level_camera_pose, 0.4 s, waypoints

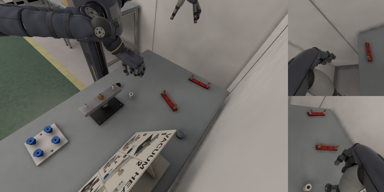R -31 405 446, 0 100 0, 99 0 -14, 30, tips 15 15 124, 15 76 125, 7 43 74, -10 40 66, -21 40 59. L 209 274 717, 0 100 0, -97 0 23, 96, tips 15 12 123, 21 -106 124, 4 -106 125, -13 -107 122, -28 -104 102. Base. Camera 587, 2 78 62, 100 -3 0
R492601361500600500599500486030t500500500i500500500m500500500r500500500l500500500 L552569429500600500403500523096t500500500i500500500m500500500r500500500l500500500 B500500500

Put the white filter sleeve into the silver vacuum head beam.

R487627363500600500600500492033t500499500i500504500r500500501l500500501
